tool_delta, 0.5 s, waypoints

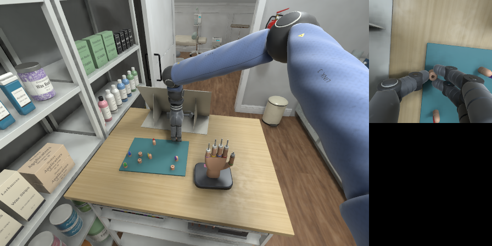R -41 640 695, 0 100 -6, -6 -6 -100, 6, tips 0 -14 176, 15 15 178, -15 14 177. Camera 1568, 0 62 79, 100 0 0

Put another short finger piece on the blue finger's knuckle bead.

R539547418500500500494t500506498i500496498m500495498
